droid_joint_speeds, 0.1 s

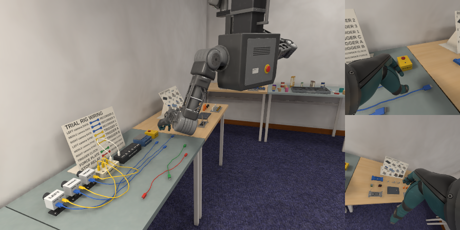R joints 113 89 -75 130 -90 91 -139, 399 -352 622, 0 0 -100, 100 0 0, 96, tips 15 -12 123, 21 106 124, 4 106 125, -13 107 122. L joints -2 26 -27 99 -5 -43 80, 518 184 104, 27 -42 -86, -87 -49 -3, 17, tips 15 -25 124, 15 -70 125, 6 -43 74, -10 -40 66. Torso joints 566. Base. Camera -694 1004 681, 77 -56 -30, -60 -80 -4

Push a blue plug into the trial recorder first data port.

[0.00, 0.00, 0.00, 0.00, 0.00, 0.01, 0.00, 0.00, 0.000, 0.000, 0.000, 0.000, 0.000, 0.000, 0.000, 0.000, 0.000, 0.000, 0.000, 0.000, 0.04, -0.34, -0.02, -0.55, -0.25, 0.69, 0.22, 0.82, 0.000, 0.000, 0.000, 0.000, 0.000, 0.000, 0.000, 0.000, 0.000, 0.000, 0.000, 0.000, -0.003, 0.000, 0.000, 0.00]
